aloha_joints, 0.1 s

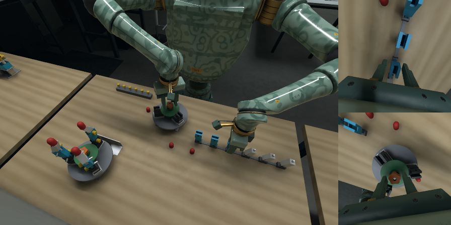R joints 108 16 -118 105 -104 74 -154, 414 -50 114, 0 0 -100, 61 -80 0, 40. L joints 89 43 -107 96 106 -82 -11, 481 231 47, 1 0 -100, -100 -1 -1, 41. Torso joints 365. Base. Camera 825 109 615, -58 -23 -79, -35 94 -2
[1.561, 0.747, -1.867, 1.669, 1.852, -1.432, -0.188, 0.38, 1.893, 0.284, -2.067, 1.830, -1.817, 1.296, -2.690, 0.37, 0.365, 0.000, 0.000, 0.000]

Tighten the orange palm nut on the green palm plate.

[1.561, 0.747, -1.867, 1.669, 1.852, -1.433, -0.188, 0.38, 1.870, 0.295, -2.041, 1.828, -1.849, 1.327, -2.280, 0.00, 0.365, 0.000, 0.000, 0.000]
